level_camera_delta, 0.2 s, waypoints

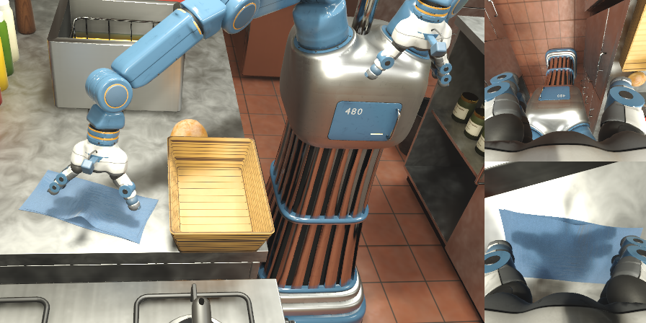R -201 770 799, -9 95 -31, -98 -4 18, 115, tips 0 -80 110, 15 79 112, -16 79 112. L 388 488 927, 0 100 0, -99 0 -12, 115, tips 0 72 116, 15 -71 117, -15 -71 117. Camera 825, 8 63 77, 99 -12 0

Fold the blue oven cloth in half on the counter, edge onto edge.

R500513502500501500500t500500500i500500500m500500500 L500500500
